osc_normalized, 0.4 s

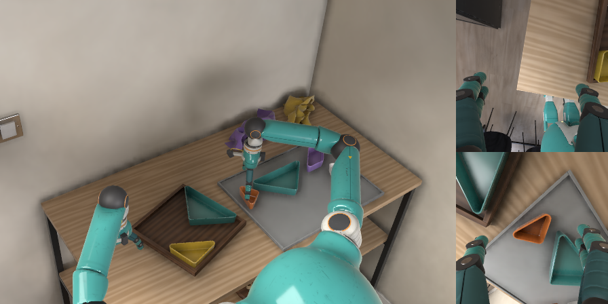R 516 -309 108, 1 1 -100, 68 -74 0, 126, tips 0 -75 146, 12 74 147, -12 74 147. L 468 275 210, 0 0 -100, 0 -100 0, 126, tips 0 75 145, 12 -74 147, -12 -74 147. Base. Camera -380 828 1469, 50 -57 -65, -71 -70 7

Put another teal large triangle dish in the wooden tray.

[-0.123, -0.436, -0.009, -0.003, 0.006, 0.362, -1.00, 0.000, 0.000, 0.000, 0.000, 0.000, 0.000, 0.000, 0.000, 0.000, 0.000, 0.000, 0.000, 0.000, 0.000, 0.000, -1.00, 0.000, 0.000, 0.000, 0.000, 0.000, 0.000, 0.000, 0.000, 0.000, 0.000, 0.000, 0.000]
